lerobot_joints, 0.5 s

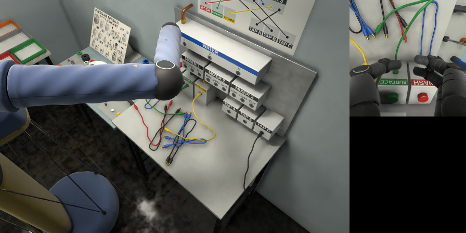R joints 77 32 -97 84 -68 -11 42, 844 -159 943, 9 8 -99, -14 99 7, 26, tips 0 -25 158, 15 23 160, -15 24 160. Torso joints 929. Base. Camera 255 -969 1961, 35 49 -80, 76 -64 -6
{"j1.pos": 76.9, "j2.pos": 32.3, "j3.pos": -97.1, "j4.pos": 84.4, "j5.pos": -68.1, "j6.pos": -10.8, "j7.pos": 42.3, "grip.pos": 17, "thumb_x.pos": 0.0, "thumb_y.pos": -25.4, "thumb_z.pos": 158.3, "index_x.pos": 15.2, "index_y.pos": 23.5, "index_z.pos": 160.2, "middle_x.pos": -15.2, "middle_y.pos": 23.5, "middle_z.pos": 160.1, "t1.pos": 929.2, "forward.pos": 0.0, "left.pos": 0.0, "turn_left.pos": 0.0}

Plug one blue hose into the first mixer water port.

{"j1.pos": 74.6, "j2.pos": 27.8, "j3.pos": -96.8, "j4.pos": 81.3, "j5.pos": -65.9, "j6.pos": -10.4, "j7.pos": 41.6, "grip.pos": 17, "thumb_x.pos": 0.0, "thumb_y.pos": -25.5, "thumb_z.pos": 158.6, "index_x.pos": 15.2, "index_y.pos": 23.8, "index_z.pos": 160.3, "middle_x.pos": -15.2, "middle_y.pos": 23.4, "middle_z.pos": 160.2, "t1.pos": 928.7, "forward.pos": 0.0, "left.pos": 0.0, "turn_left.pos": 0.0}
